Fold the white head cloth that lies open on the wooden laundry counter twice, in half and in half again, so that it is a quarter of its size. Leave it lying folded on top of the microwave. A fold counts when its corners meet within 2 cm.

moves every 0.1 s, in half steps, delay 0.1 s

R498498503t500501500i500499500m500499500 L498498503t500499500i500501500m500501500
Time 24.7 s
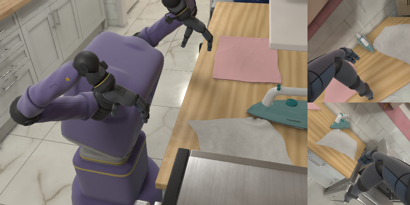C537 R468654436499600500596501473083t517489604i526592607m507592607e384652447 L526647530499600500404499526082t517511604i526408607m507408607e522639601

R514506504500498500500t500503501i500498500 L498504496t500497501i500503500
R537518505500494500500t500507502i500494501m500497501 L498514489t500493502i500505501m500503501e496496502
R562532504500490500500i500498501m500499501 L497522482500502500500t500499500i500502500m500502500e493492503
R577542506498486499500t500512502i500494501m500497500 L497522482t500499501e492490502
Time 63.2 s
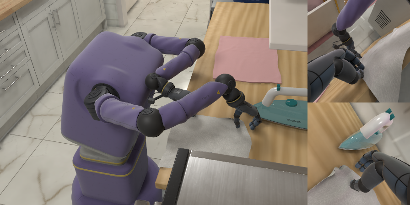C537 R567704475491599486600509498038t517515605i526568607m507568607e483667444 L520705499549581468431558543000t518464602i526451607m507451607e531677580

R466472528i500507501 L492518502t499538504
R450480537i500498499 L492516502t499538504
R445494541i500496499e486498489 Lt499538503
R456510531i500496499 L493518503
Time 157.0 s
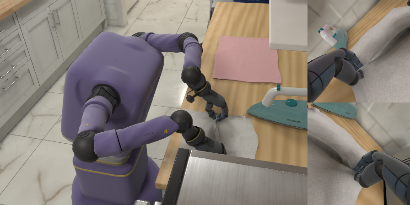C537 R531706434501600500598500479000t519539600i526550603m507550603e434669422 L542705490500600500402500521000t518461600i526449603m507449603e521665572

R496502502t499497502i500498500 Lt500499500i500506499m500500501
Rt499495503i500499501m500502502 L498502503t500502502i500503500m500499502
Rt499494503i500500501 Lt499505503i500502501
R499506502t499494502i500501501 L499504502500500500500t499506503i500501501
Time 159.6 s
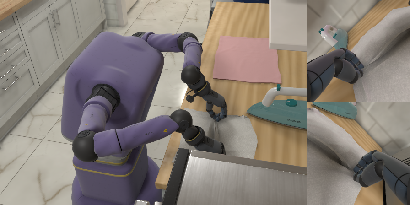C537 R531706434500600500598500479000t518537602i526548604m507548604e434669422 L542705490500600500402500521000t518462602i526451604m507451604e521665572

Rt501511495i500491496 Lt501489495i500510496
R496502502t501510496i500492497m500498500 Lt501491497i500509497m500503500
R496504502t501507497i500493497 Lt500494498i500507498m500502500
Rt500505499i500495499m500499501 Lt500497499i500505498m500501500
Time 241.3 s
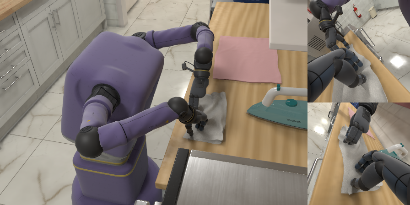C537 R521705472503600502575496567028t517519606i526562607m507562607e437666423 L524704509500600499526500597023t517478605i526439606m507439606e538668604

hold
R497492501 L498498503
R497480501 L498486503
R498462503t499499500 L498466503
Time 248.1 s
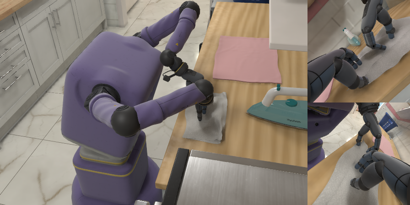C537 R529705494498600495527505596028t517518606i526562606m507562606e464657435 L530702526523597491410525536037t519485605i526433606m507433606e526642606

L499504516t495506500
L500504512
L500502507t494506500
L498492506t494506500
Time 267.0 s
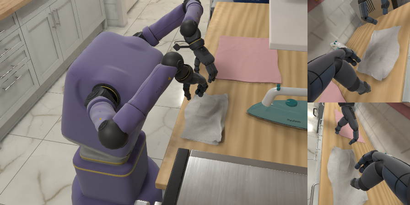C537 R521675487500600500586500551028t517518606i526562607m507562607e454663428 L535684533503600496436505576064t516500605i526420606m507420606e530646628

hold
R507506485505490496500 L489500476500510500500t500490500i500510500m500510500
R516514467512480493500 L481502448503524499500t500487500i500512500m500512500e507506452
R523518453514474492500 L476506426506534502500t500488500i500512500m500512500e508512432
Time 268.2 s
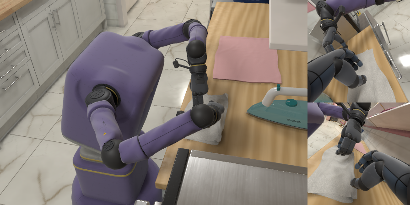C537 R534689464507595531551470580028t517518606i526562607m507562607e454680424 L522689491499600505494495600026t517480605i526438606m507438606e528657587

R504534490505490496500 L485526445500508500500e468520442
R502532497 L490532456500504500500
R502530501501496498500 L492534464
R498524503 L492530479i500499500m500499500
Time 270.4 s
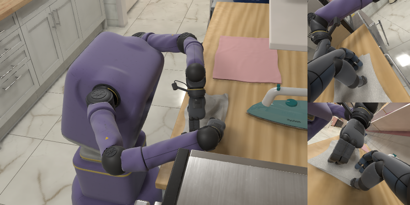C537 R535703461508594535544466583028t517518606i526562607m507562607e453686423 L519703477500600506500494600029t517482606i526438607m507438607e520665571

R500498504 L498498503t500499500
R500500507 L498500503
L498502503
R498500503
R498502503
L498502503
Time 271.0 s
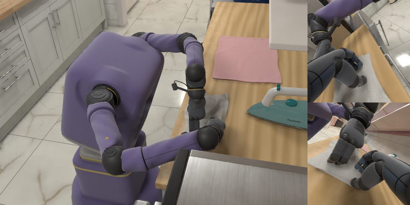C537 R535703462508594534544466583027t517519606i526562607m507562607e454687423 L519703477500600506500494600028t517482606i526438607m507438607e520665571

hold
hold
Rt499499500
hold
hold
R499502502
R499504502t499498500
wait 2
Rt499497501 L497502505
Rt499496501 L493502507i500499500m500499500
L490502508
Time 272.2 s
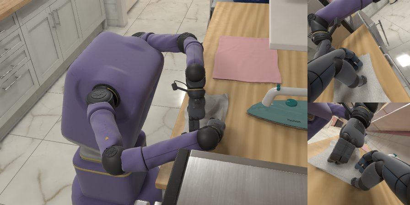C537 R535704462508594534544466583026t517520605i526562607m507562607e454687423 L518703477500600505499495600028t517482606i526438606m507438606e521665572

L488502507
Rt499495501 L487500509
L489500510
L490502508
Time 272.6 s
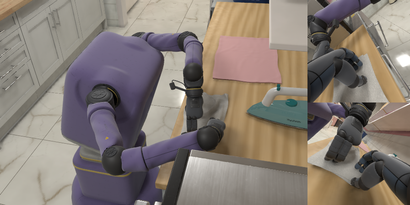C537 R535704462508594534544466583026t517520606i526562607m507562607e454687423 L517703478500600506499494600028t517482606i526437606m507437606e521664572

hold
Rt499494500 L495500504i500500501m500501501
hold
Li500501501
Lm500501500
Rt498494501
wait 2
L495502504i500500499
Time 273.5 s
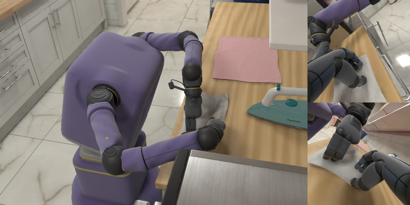C537 R535703462508594535544466583027t517520605i526562607m507562607e454687423 L516703479500600506499494600028t517482606i526438607m507438607e522664573

L494502506
Rt498493501 Lm500500499
R499502502 L498500503
R499492502 L498490503
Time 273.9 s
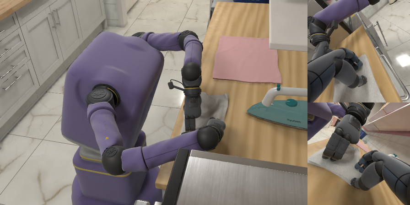C537 R535703462508594535544466583027t517519606i526562607m507562607e454687423 L515703479500600506499494600028t517482606i526438606m507438606e522664573

R499480502499498502500 L497480501
R500476504490492501500t499496500 L499480494497502501500
R501476510478486500500t501502499 L499488490
R504478512471480501500t501505499 L500492488497504501500
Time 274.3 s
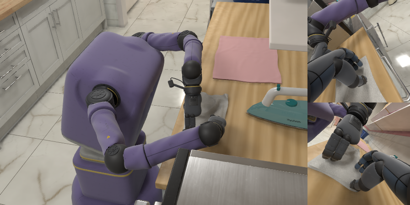C537 R536700462505596527540473588033t515514606i526562607m507562607e457684425 L516701477500600505500495600028t517482606i526438606m507438606e520663572

R505482510469480500500 L499494487496504500500
R504498509470484502500t501503500 L499500487496504500500
R502512508473488504500 L498502489496504500500
R500520507481494504500 L498504492496504500500
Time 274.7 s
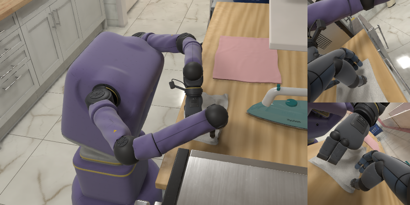C537 R537699463501600509529491595029t516518606i526562607m507562607e463680427 L516701474500600503503497600028t517482606i526438606m507438606e519665570

R498520506486498503500 L498504492496504500500
R498512503492500502500
L497500501
hold
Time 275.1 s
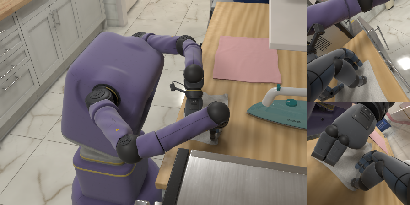C537 R537703464499600500527500596028t517518606i526562607m507562607e465680429 L516702472500600500506500600028t517482606i526438606m507438606e519667569

hold
R498498503 L499498502
R495506504 L502504501
R494510506 L502510501497500501500
R495508504 L502508501
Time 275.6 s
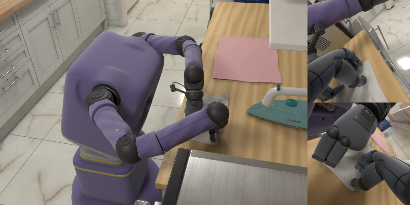C537 R536704464499600500527500596028t517518606i526562607m507562607e465680428 L516703472500600500506500600028t517482606i526438606m507438606e519667568

R498504503 L501502503
L498502503
R499502502
L499504502
L499504502t500501500
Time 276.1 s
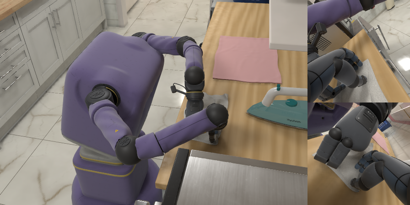C537 R536705464500600500527500596028t517519606i526562607m507562607e465681428 L516704472500600499505501600028t517481606i526438606m507438606e519668569

R499504502
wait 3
L498504503503500499500i500500501
R499504502497500501500t500503500i500498500m500499500 Lt500495499i500502500m500501500
Rt501509498i500494498m500497499 L499504502t501484496i500510497m500505499
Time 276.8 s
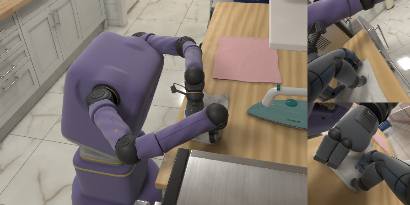C537 R536705464500600500527500596028t517519606i526562607m507562607e465681428 L516704472500600500505500600028t517482605i526438606m507438606e519668568

Rt501514497i500490497m500495499 Lt502474492i500517494m500509498
R498502503t501514496i500490497m500495499 Lt503475491i500518494m500509498
Ri500492498m500496500 Lt502480492i500516494m500507499
Rt500506498i500493498m500498500 L497502505t501489496i500512496m500504500
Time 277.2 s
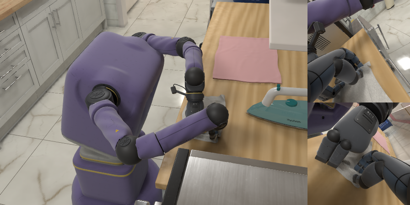C537 R536705464499600499527501596008t518532603i526555605m507555605e465681428 L516704472500600500505500600000t518462600i526448603m507448603e519668568

R497502501t500504500m500499501 Lt501492497i500510497m500503500
Ri500495499m500500501 Lt501496499i500507498m500502500
R499502502m500500501 L500504504t501499501i500505499m500501501
Rt500500501i500497500 Lt500502502i500503500m500500501
Rt500504499i500495499m500499501
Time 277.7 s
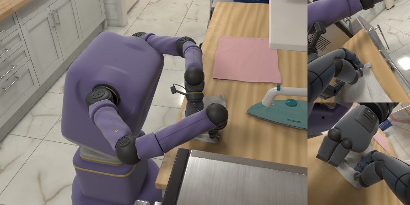C537 R536706464500600499527501596000t518535603i526551604m507551604e465681428 L516704472500600500505500600000t517464603i526450605m507450605e519668568

R499504502t500505499i500494499 Lt500502501i500501500
Rt500506498i500494498m500498500 Lt501496499i500505499m500501501
Rt500507498i500493498m500498500 L498506503t502489496i500509497m500503500
Rm500498500 Lt503481490i500514493m500506498
R498504499 Lt503478488i500516491m500508497
Ri500493498m500498500 Lt504477488i500517491
Rt501507497 L498504503
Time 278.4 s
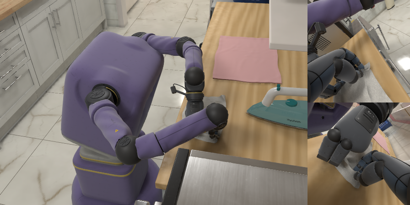C537 R536705464500600499527501596000t518536603i526549605m507549605e465681428 L516704472500600500505500600000t517463603i526452605m507452605e519668568

R499504502500500500500m500497499 Lm500508497
Rt501508497
hold
Lt504477488
Ri500493497
Lm500509497
hold
R499500502 L500502504i500518490
R500492504 L500494507t504476487m500509496
R500482507 L500484512
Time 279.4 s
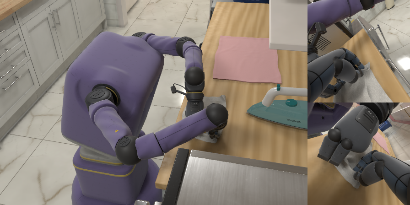C537 R536705464499600499527501596000t518536603i526548605m507548605e465681428 L516704472500600501505499600000t517463603i526452605m507452605e519668568

R500472514 L501474517
R501468517 L503468518
R503470518 L501470517
R502476515 L500478514
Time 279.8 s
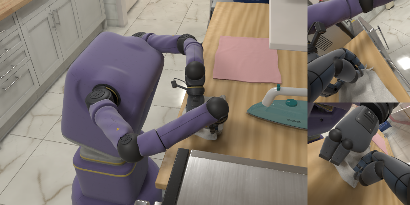C537 R537700467499600499527501596000t518536603i526548605m507548605e466679429 L517699475500600501506499600000t517463603i526452605m507452605e520666570

L499486509
hold
hold
hold
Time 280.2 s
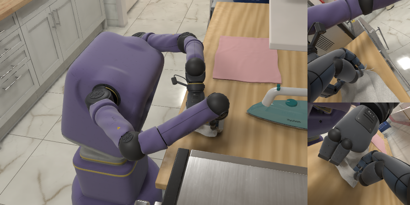C537 R537698468500600499527501596000t518536603i526548605m507548605e467678430 L517697476500600501506499600000t517463603i526452605m507452605e520665571

hold
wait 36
R502474515497498501500 L502478515496502500500
R505454529 L506458528493506500500e514476530
R509448546494496501500 L511452538490508501500e518468542
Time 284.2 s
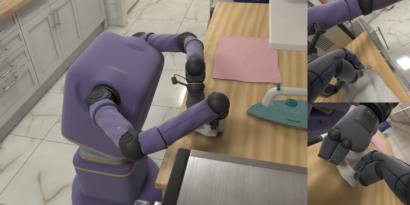C537 R538695470499600498527502596000t518536603i526548605m507548605e470676432 L518694477500600499507501600000t517463603i526452605m507452605e522662575

R510454551492496502500 L510458544490508501500e527484548
R513466558492496502500 L513466551489510502500e534496555
R513476565492494502500 L514474556489512502500e536502563
R515486569492494502500 L515486559486512503500e539512565
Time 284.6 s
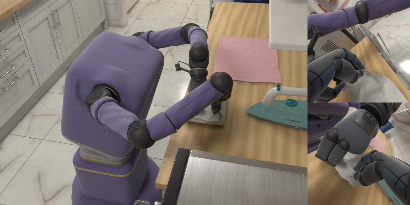C537 R541687481498600493524507597000t518536603i526548605m507548605e478669439 L521686487499600491514509599000t517463603i526452605m507452605e529658587

R517494570490496501500 L515494562486512503500
R517502570489496502500 L517502563486512503500
R515508569489494502500e541488547 L515508562486514503500
R515516566490494501500e536492544 L515516559485514505500
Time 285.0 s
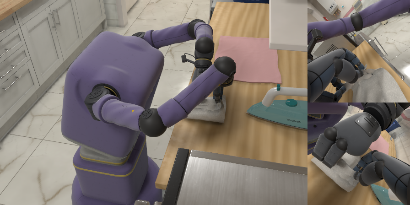C537 R544686493497599486520514597000t518536603i526548605m507548605e484667446 L524685498496598482521519596000t517463603i526452605m507452605e535662599

R514522564490496501500e534498543 L514522556485512505500
R513530561492496502500e532504542 L514530552488510504500
R513534558493496500500e531504541 L513534546489510502500
R510530544496498500500e525508532 L508528536492508502500
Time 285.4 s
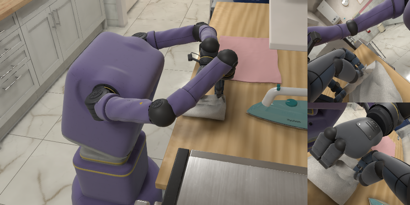C537 R548693509496598478515522596000t518536603i526548605m507548605e493665457 L528692511490595471530531590000t517463603i526452605m507452605e542676616

R505524529496498500500 L504524527493504503500
R500514514 L501512513
R498504506 L500504504
hold
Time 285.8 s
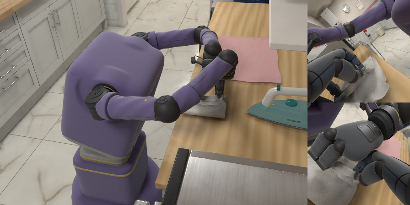C537 R550698514496597475514525596000t518536603i526548605m507548605e495667459 L529696515488594467532535588000t517463603i526452605m507452605e543680620

hold
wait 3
L497496498
hold
hold
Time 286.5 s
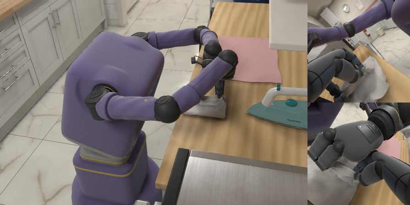C537 R550697514496597476514525596000t518536603i526548605m507548605e495667459 L529696515488594467532535588000t517463603i526452605m507452605e542680620

hold
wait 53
R490482482503500499500 L491484485506498499500
R484468461507500500500 L484470469511494498500
R479462451510500499500 L479462458513492494500
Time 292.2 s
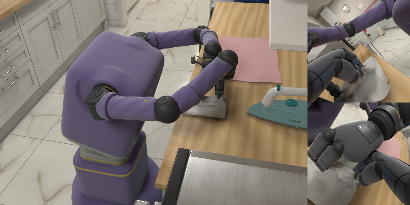C537 R549696513496597476514524596000t518536603i526548605m507548605e494667458 L529695514488594469531533589000t517463603i526452605m507452605e542678618

R477466450510500499500 L480462457513492494500e482442443
R478468448511500498500 L480466454515492495500e478450438
R478470446511500498500 L478470453515492495500e475460432
R480478454508500498500 L481478459512494496500e477472440
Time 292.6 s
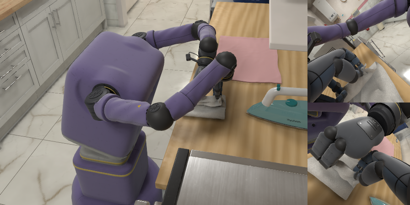C537 R545688500498599485515515598000t518536603i526548605m507548605e486667447 L524687503494598480526521594000t517463603i526452605m507452605e537664602

R485486471504500500500 L486486474508496498500e483482460
R495500504499500502500 L495500504497500501500
R503510533492500502500 L503510533487504501500
R508518550489500502500e524494529 L508518548486506503500
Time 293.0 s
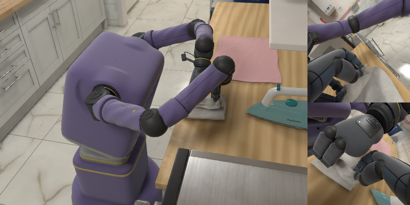C537 R542687495498599488515512598000t518536603i526548605m507548605e485668445 L522686499495599484525517595000t517463603i526452605m507452605e535662599

R508520550490500501500e523490531 L507522545486508503500
R506522546490500501500e523496531 L506526539486506503500
R505526544490500501500 L506528539488504504500
R506532542493500500500 L507530538491504504500
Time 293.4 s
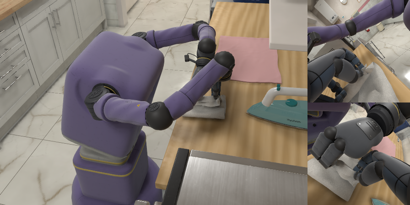C537 R545692506497598479515521597000t518536603i526548605m507548605e490666453 L524692509492596473529529591000t517463603i526452605m507452605e541672614

R507534538496500500500 L506528535493504503500
R506528532497500501500 L505526529494504501500
R504520527 L504522524
R502510515 L501512513
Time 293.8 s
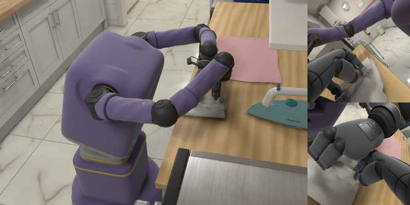C537 R547699514496597476514524596000t518536603i526548605m507548605e494668457 L526698515489594468531534589000t517463603i526452605m507452605e542679621

hold
L497498501500500500500
hold
hold
hold
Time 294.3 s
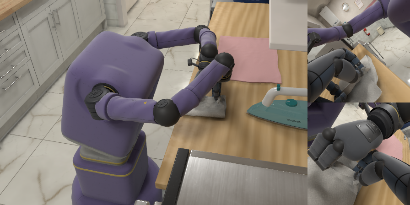C537 R547700515496597476514524596000t518536603i526548605m507548605e494668457 L526699516489594468531534589000t517463603i526452605m507452605e542680622

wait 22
Rt500506498i500495498m500499500 Lt504479489i500516491m500508496
Rt500498500i500502500m500504501 Lt502492496i500505496m500500499
Rt499487502i500510501m500511501 Lt500511502i500492501m500490501
Rt499483502i500513501m500513501 Lt500519502i500486501m500486501
Rt499485502i500511501 Lt500521503i500485502m500485502
Lt500513501i500492501m500492501
Lt500504500m500498500
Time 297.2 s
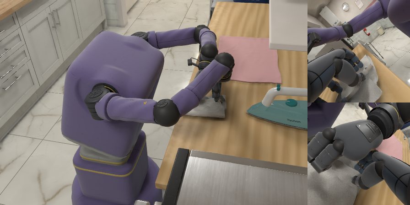C537 R547700515496597476514524596025t517521606i526561606m507561606e494668457 L526699516489594468531534589026t517480606i526438606m507438606e542680622

hold
Li500501500
hold
R498488503 L498488503
R498470506 L499468509
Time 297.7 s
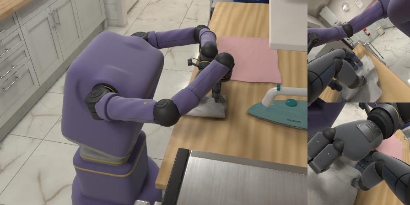C537 R547700515496597476514524596028t517519606i526562606m507562606e494668457 L526699517489594468531534589028t517482605i526438607m507438607e542680622

R497454508 L502450515500498500500
R497448505 L503444518502496501500e496472510
R493450493503502499500e493478503 L504446519504490500500e494462513
R486454474507504497500 L509456527509476501500e489452524
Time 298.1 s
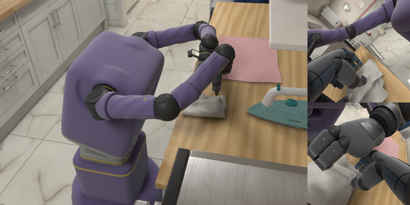C537 R547691516496597476515524596028t517519606i526562606m507562606e495665460 L527689520490594468529533590028t517482605i526438607m507438607e542675624

R478460453509506496500 L511468531513464501500e484446533
R470466438514506497500 L510476533516460501500e480444528
R468472427515508498500 L511484531519458500500e478444524
R467476422515508498500 L513486532519456500500e475444517
